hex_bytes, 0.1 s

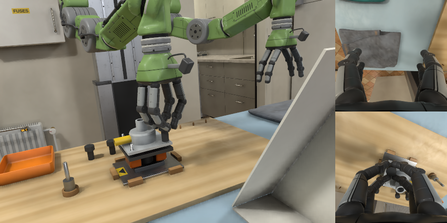R -22 159 516, 0 100 0, -71 0 -70, 2, tips 19 -10 146, 18 8 145, -18 9 145, -18 -8 146. L 366 127 836, 0 100 0, -91 0 -41, 126, tips 18 74 147, 18 -74 147, -18 -74 147, -18 74 147. Base. Camera 280, -2 25 97, 100 9 0

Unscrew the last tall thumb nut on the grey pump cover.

8037FE7F380080BAE8EA3800800800800800800800800800800800800800800800800800800000800800800800800800800800800800800800800800800
